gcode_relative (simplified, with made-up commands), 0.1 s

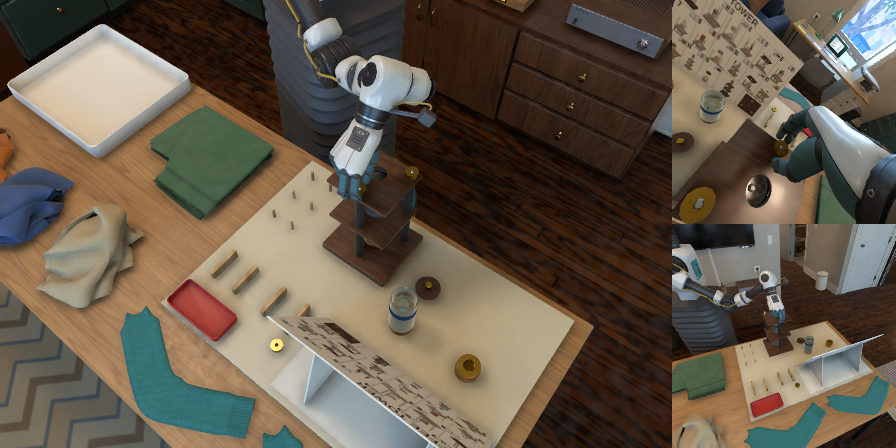R 593 -303 288, 0 1 -100, 41 -91 -1, 29, tips 14 24 124, 24 68 125, 6 68 125, -10 41 57, -22 41 51. Base. Camera 1193 -683 1199, -50 27 -83, 51 86 -3

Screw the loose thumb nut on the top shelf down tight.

G91 G1 X0.4 Y-0.4 Z0.2 A0.1 B0.0 C12.0 S30.4
M100 (thumb) 0.9 -0.1 -0.1
M100 (middle) 0.2 1.3 0.1
M100 (ring) 0.0 -1.0 1.0
M100 (little) 1.0 -1.0 1.0
